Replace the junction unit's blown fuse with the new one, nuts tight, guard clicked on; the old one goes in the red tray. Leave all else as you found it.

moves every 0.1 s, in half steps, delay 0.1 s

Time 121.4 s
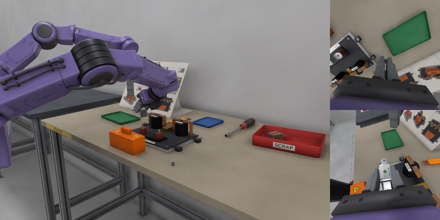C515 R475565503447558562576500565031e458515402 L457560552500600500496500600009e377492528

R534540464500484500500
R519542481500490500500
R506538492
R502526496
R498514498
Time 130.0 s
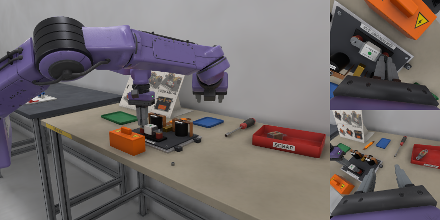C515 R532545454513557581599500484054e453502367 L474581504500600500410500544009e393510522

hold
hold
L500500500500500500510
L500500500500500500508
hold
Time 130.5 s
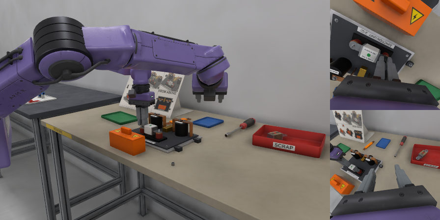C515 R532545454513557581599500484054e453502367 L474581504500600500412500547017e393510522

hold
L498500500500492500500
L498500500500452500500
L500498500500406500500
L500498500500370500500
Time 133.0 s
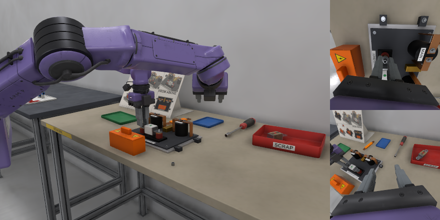C515 R532545454513557581599500484054e453502367 L474581504500600500565500576017e394502511

L500500500500364500500
L500500500500406500500
L500500500500452500500
hold
L500500500
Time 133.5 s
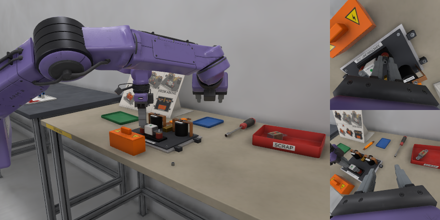C515 R532545454513557581599500484054e453502367 L474581503500600501496499600017e394501508

hold
L500500500500500500483
hold
hold
hold
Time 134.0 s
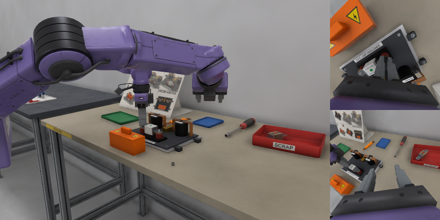C515 R532545454513557581599500484054e453502367 L474581504500600501496499600009e394501508

L500500500500508500500
L500500500498550500500
L500500500498596500500
L500500500498630500500e499506518
L500500500500640500500
L500500500500642500500
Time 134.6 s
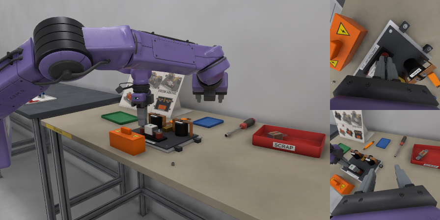C515 R532545454513557581599500484054e453502367 L474581504500600500550500587009e394502511

L500500500500644500500
L500500500500644500500
L500500500500644500500
L500500500500644500500
L500500500500644500500e499510512
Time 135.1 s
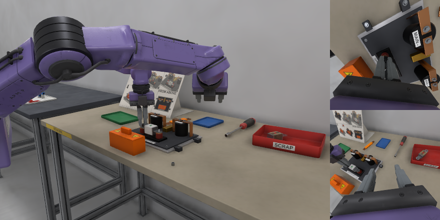C515 R532545454513557581599500484054e453502367 L474581504500600500600500496009e394505516

L500500500498642500500
L500500500498642500500
L500500500498644500500
L500500500500644500500
L500500500500644500500e498504506
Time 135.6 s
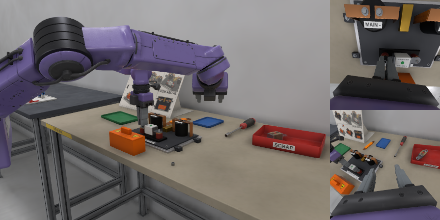C515 R532545454513557581599500484054e453502367 L474581504500600500542500409009e394507519

L498500500500644500500
L498500500498644500500
L498500500498644500500
L498500500498642500500
L500500500500642500500
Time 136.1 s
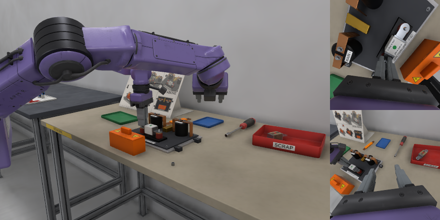C515 R532545454513557581599500484054e453502367 L474581504500600500439500421009e393509520

L500500500500642500500
L500500500500644500500
L500500500500644500500e500502502
L500500500500636500500
L500500500500596500500
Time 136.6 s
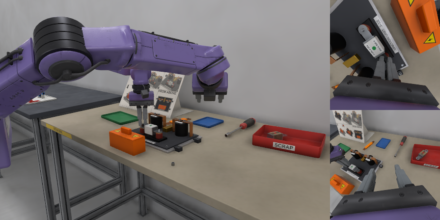C515 R532545454513557581599500484054e453502367 L474581504500600500401500517009e393510522

hold
hold
hold
hold
L500500500500500500510
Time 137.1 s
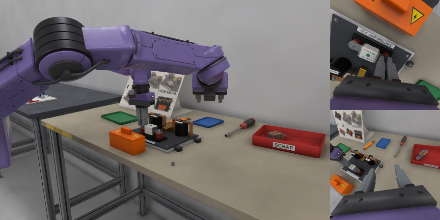C515 R532545454513557581599500484054e453502367 L474581504500600500411500546009e393510522

L500500500500500500508
hold
hold
L498500500500474500500
L498498500500428500500
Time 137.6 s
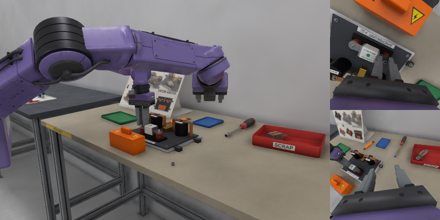C515 R532545454513557581599500484054e453502367 L474581504500600500410500544017e393510522

L500498500500384500500
L500498500500362500500
L500500500500358500500e500492492
L500502500500358500500
L500500500500356500500
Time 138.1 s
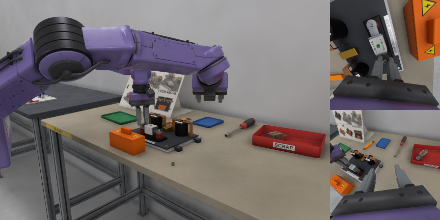C515 R532545454513557581599500484054e453502367 L474581503500600500413500451017e394509521

L500500500500356500500
L500498500500356500500
L500500500500356500500e499488490
L500500500500356500500
L498500500500356500500
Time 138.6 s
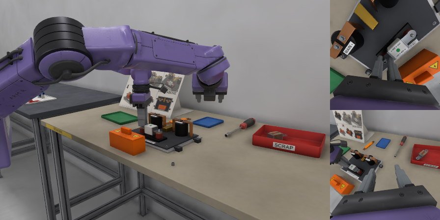C515 R532545454513557581599500484054e453502367 L474581503500600499503499400017e394507519

L500500500502358500500
L502500500500358500500
L500500500500356500500e501488484
L498500500500356500500
L498500500500356500500
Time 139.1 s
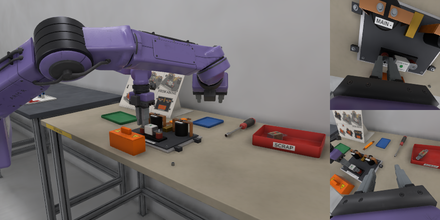C515 R532545454513557581599500484054e453502367 L474581504500600500590500457017e393505517

L500498500500356500500
L502498502500356500500
L500500500500356500500
L500500500500358500500e501488478
L498500498500358500500
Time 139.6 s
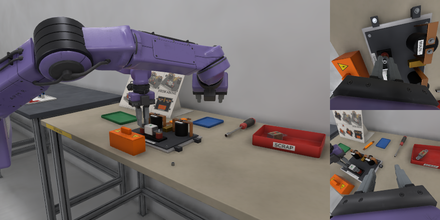C515 R532545454513557581599500484054e453502367 L474581504501600500580499560017e393503513

L498500500500356502500
L500500500500356500500
L500500502500382500500
L500500502500430500500
hold
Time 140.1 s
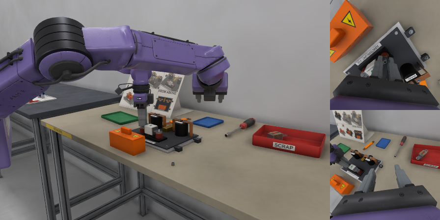C515 R532545454513557581599500484054e453502367 L474581504500600500497500600017e394501509

L500498500500494500500
hold
hold
hold
L500500500500500500483
hold
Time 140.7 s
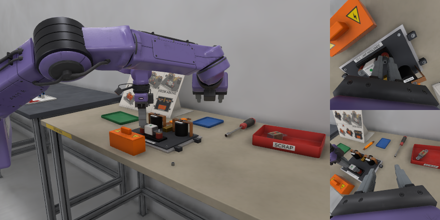C515 R532545454513557581599500484054e453502367 L474581504500600500496500600017e394501509

hold
hold
L498500500500528500500
L498500500500574500500
L500500500500616500500
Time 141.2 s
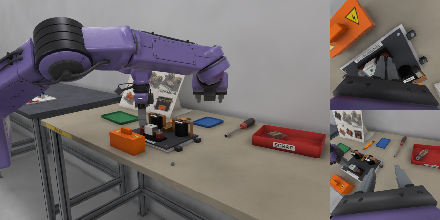C515 R532545454513557581599500484054e453502367 L474581504500600501511499599009e394501510

L500500500500636500500e499508518
L500500500500642500500
L500500500500644500500
L500500500500644500500
L500500500500644500500
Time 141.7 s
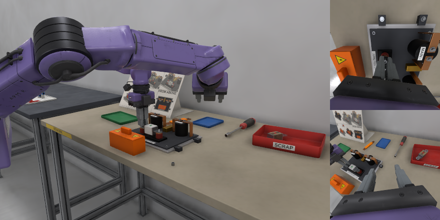C515 R532545454513557581599500484054e453502367 L474581504500600500592500538009e393504514

L500500500500642500500e499508512
L500500500500644500500
L500500500500644500500
L500500500500644500500
L500500500500642500500
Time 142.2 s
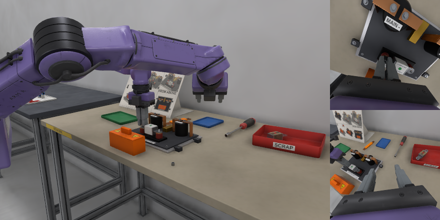C515 R532545454513557581599500484054e453502367 L474581504500600500577500436009e393506517

L500500500500642500500
L500500500500644500500
L500500500500644500500e502506506
L500500500500644500500
L500500500500644500500
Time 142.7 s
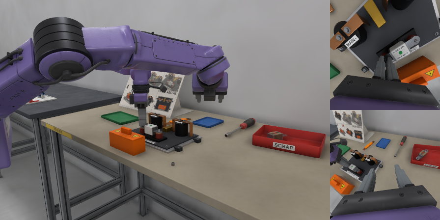C515 R532545454513557581599500484054e453502367 L474581504500600500479500402009e393508520

L500500500500644502500
L500500500498642502500
L500500500500642500500
L500500500498644500500
L500500500500644500500e500502502
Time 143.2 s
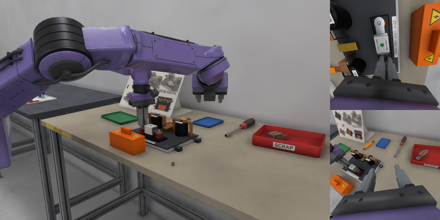C515 R532545454513557581599500484054e453502367 L474581504500600500401500485009e393510522

L500500500500644500500
L500500500500618500500
L500500500500572500500
hold
hold
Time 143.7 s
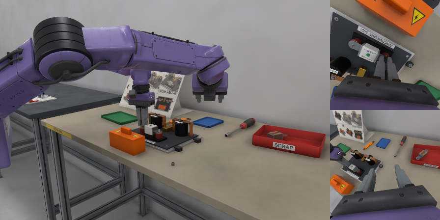C515 R532545454513557581599500484054e453502367 L474581504500600500412500547009e393510522

hold
L500500500500500500510
L500500500500500500508
hold
hold
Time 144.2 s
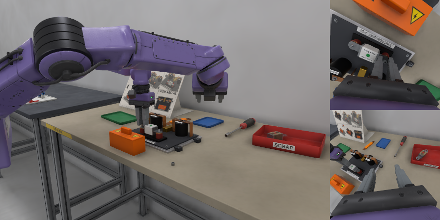C515 R532545454513557581599500484054e453502367 L474581504500600500412500547017e394510522

L498500500500490500500
L498500500500450500500
L498500500500404500500
L500500500500370500500
L500500500500360500500e500492492
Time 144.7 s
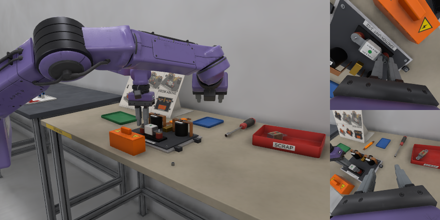C515 R532545454513557581599500484054e453502367 L474581504500600500400500503017e393510522

L500500500500358500500
L500498500500356500500
L500500498500356500500
L500500500500356500500
L500500500500356500500e499488490
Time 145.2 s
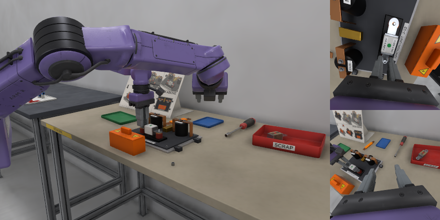C515 R532545454513557581599500484054e453502367 L474581503500600500451500413017e394509520

L500498500500356500500
L500498500500356500500
L498500500500358500500
L502500502502358500500
L502502500500356500500
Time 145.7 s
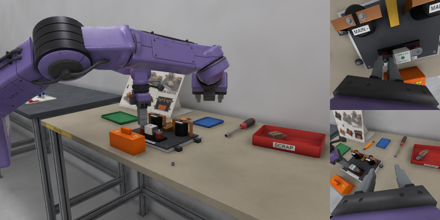C515 R532545454513557581599500484054e453502367 L474581504500600499554500416017e394507518

L500500500500356500500e499488484
L498498500500356500500
L498498500502356500500
L500498500500356500500
L500500500500356500500
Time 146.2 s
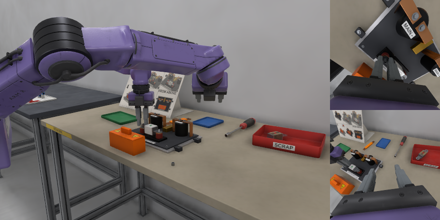C515 R532544454513557581599500484054e453502367 L474581503500600500600500510017e393504515

L500502500500358500500
L500500500500358500500e503488478
L500500500500356500500
L500498500500356500500
L498500500500364500500
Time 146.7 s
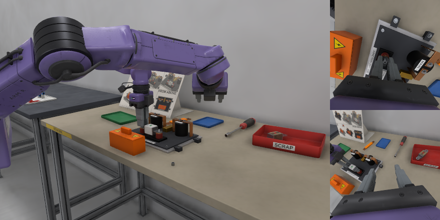C515 R532545454513557581599500484054e453502367 L474581503500600500527500596017e394502511

L500498500500406500500
L498500500500452500500
hold
hold
hold
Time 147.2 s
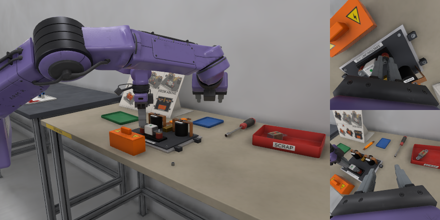C515 R532545454513557581599500484054e453502367 L474581503500600500496500600017e394501509

L500500502500500500483
hold
hold
L500500500
L500500500500508500500
L500500500500550500500
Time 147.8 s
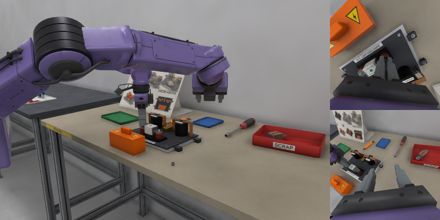C515 R532545454513557581599500484054e453502367 L474581504500600500498500600009e394501510

L500500500500596500500
L500500500500630500500e499508516
L500500500500640500500
L500500500500642500500
L500500500500644500500
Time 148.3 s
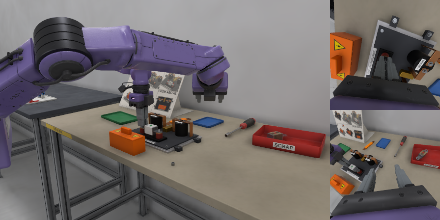C515 R532545454513557581599500484054e453502367 L474581504500600500582500558009e394503513

L500500498500644500500
L500500498500644500500
L500500498500644500500e499508512
L500500498500644500500
L500500498500644500500
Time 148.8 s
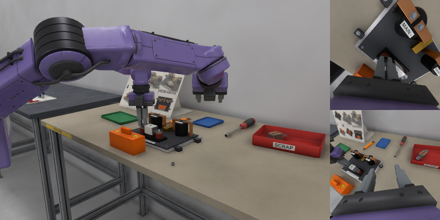C515 R532545454513557581599500484054e453502367 L474581504500600500593500464009e394505517

L498500498500642500500
L498500498498642500500
L498500500498642502500e500508508
L498500500498644502500
L498500500500644500500
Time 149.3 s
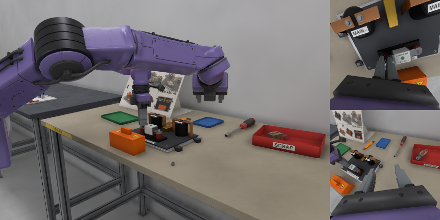C515 R532545454513557581599500484054e453502367 L474581504500600500511500401009e394507519

L498500500500644500500
L498500500500644500500
L498500500500644500500
L498500500500644500500
L498500500500644500500e502502502
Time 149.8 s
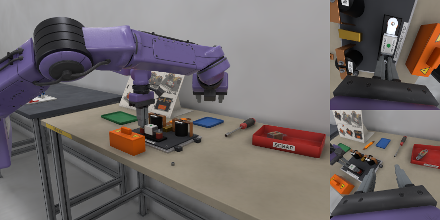C515 R532545454513557581599500484054e453502367 L474581503500600500417500444009e393509521

L498500500500642502500
L498500500500642502500
L500500500500636502500
L500500500500596500500
hold
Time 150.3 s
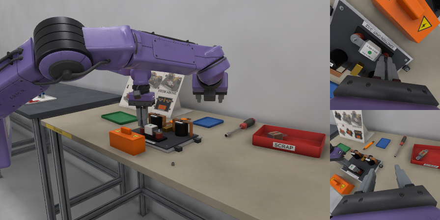C515 R532545454513557581599500484054e453502367 L474581503500600500409500542009e394510522

hold
L500500500500502500500
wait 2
L500500500500500500510
L500500500500500500508
hold
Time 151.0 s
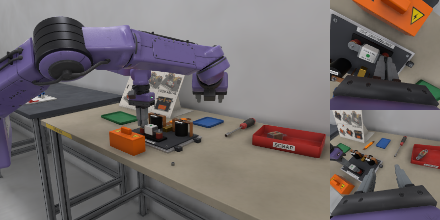C515 R532545454513557581599500484054e453502367 L474581503500600500412500547018e394511522

hold
L500500500500492500500
L500500500500452500500
L500500500500404500500
L500498500500370500500
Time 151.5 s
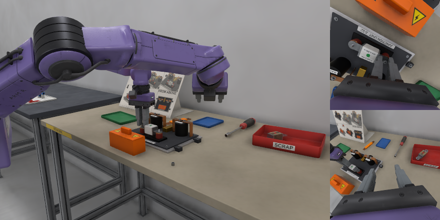C515 R532545454513557581599500484054e453502367 L474581503500600500406500533016e394511522

L500498500500358500500e498492494
L500500500500356500500
L500500500500356500500
L498500500500356500500
L500500500500356498500e498488492
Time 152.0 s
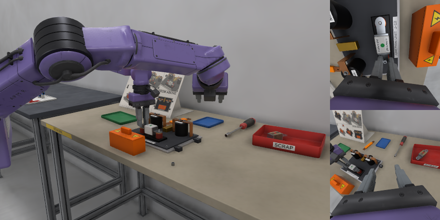C515 R532545454513557581599500484054e453502367 L474581503499600500425499433017e394509521

L500500500500356500500
L500500500500358500500
L500498500500356500500
L500500500502356500500
L502500502502356500500
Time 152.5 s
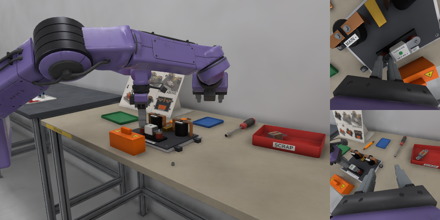C515 R532544454513557581599500484054e453502367 L474581503500600499525499403017e394507519

L502500500500358500500e501488486
L500500500500358500500
L498498500500356500500
L498500500500356500500
L500500500500356500500
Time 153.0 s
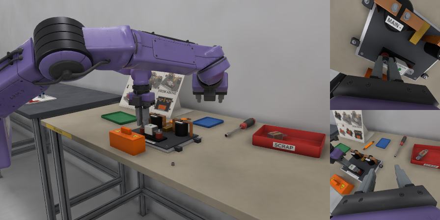C515 R532544454513557581599500484054e453502367 L474581503500600500599500488017e394505516

L500500500500356500500e501488482
L500500500500356500500
L500498500500356500500
L498498500500356500500
L498500500500356500500
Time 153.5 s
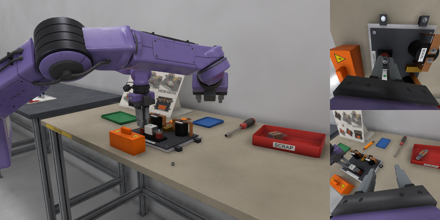C515 R532545454513557581599500484054e453502367 L474581503500600500556500583017e394503513

L500502500500366500500e501490476
L500500500500406500500
L500498500500452500500
hold
hold
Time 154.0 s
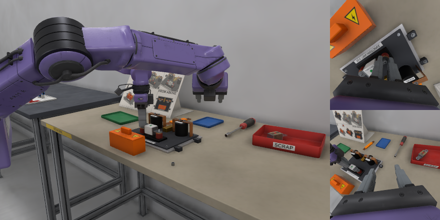C515 R532545454513557581599500484054e453502367 L474581503500600500496500600017e394501509

hold
L500500500500500500483
hold
hold
hold
L500500500500526500500
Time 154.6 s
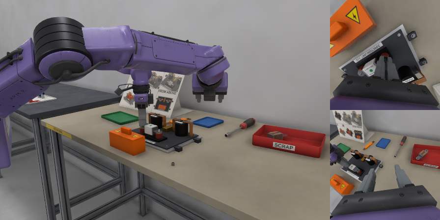C515 R532545454513557581599500484054e453502367 L474581504500600500496500600009e394501509

L500500500500574500500
L500500500500616500500
L500500500500638500500
L500500500500642500500
L500500500500644500500
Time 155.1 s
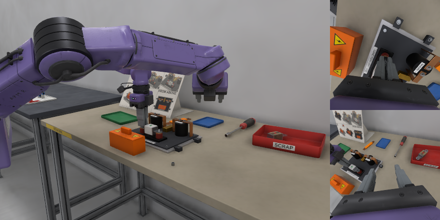C515 R532545454513557581599500484054e453502367 L474581504500600500567499574009e394503513

L500500500500644500500e499508514
L500500500500644500500
L500500500500642500500
L500500500500642500500
L500500500500642500500
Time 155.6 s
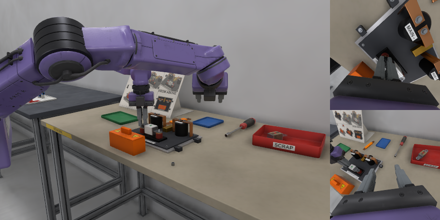C515 R532545454513557581599500484054e453502367 L474581504500600500597500475009e393505517

L500500500500644500500
L500500500500644500500e502508508
L500500500500644500500
L498500500500644500500
L498500500500644500500
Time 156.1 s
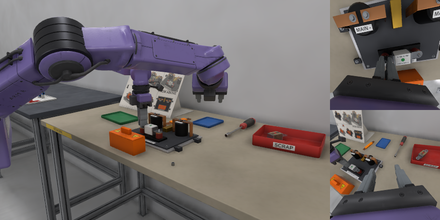C515 R532545454513557581599500484054e453502367 L474581504500600500522500402009e393507519

L498500500500644500500
L498500500500644502500
L498500500500642502500
L498500500500642502500e502506502
L498500500498644500500
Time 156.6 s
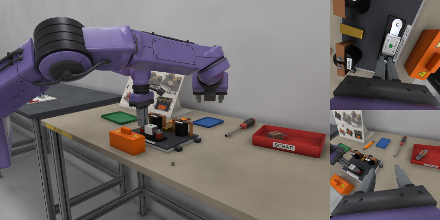C515 R532545454513557581599500484054e453502367 L474581504500600500424500435009e394510521

L500500500498644500500
L500500500500644500500
L500500500500642500500
L500500500500618500500
L500500500500572500500
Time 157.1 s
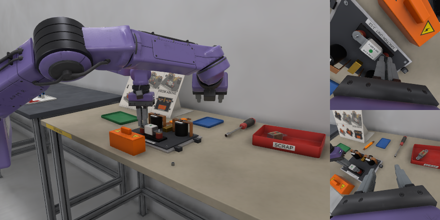C515 R532545454513557581599500484054e453502367 L474581504500600500406500535009e393511523

hold
hold
hold
L500500500500500500510
L500500500500500500508
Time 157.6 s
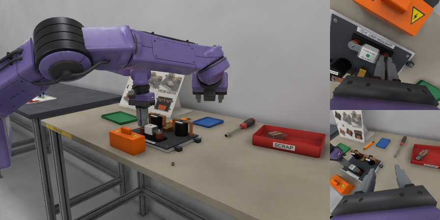C515 R532545454513557581599500484054e453502367 L474581504500600500412500547019e393511523

L500500500500492500500
L500500500500450500500e500492492
L498500500500404500500
L498500500500370500500
L500498500500360500500
